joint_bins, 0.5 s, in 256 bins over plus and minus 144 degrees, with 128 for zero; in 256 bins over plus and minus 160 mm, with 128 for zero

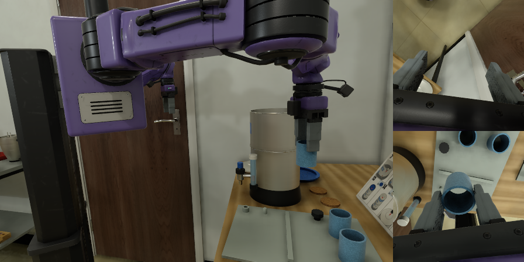R joints 90 58 86 101 56 103 29, 515 -273 249, 1 0 -100, -32 -95 0, 48. L joints 149 111 46 136 -36 -145 89, 325 385 313, 0 0 -100, 0 100 0, 94. Torso joints 847. Base. Camera 47 -699 398, 35 92 -17, 93 -37 -6

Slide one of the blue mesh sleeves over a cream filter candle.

137 111 129 112 130 138 130 126 128 128 128 128 128 128 128 255 128 128 128 128
